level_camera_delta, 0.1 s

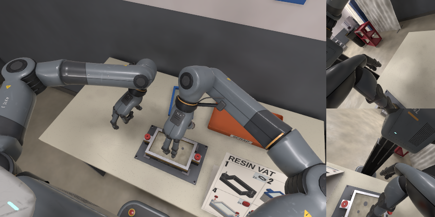R 44 568 253, 14 99 7, -65 14 -75, 96, tips 17 -13 122, 29 106 123, 6 107 125, -13 40 67. L -163 628 383, 0 100 0, 76 0 65, 96, tips 17 13 122, 29 -106 123, 6 -107 125, -13 -40 67. Base. Camera 1699, -3 83 55, 100 3 0

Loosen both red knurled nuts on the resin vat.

R514507499495493503500t500500500i500500500m500500500r500500500 L500500500500500500500t500500500i500500500m500500500r500500500 B500500500
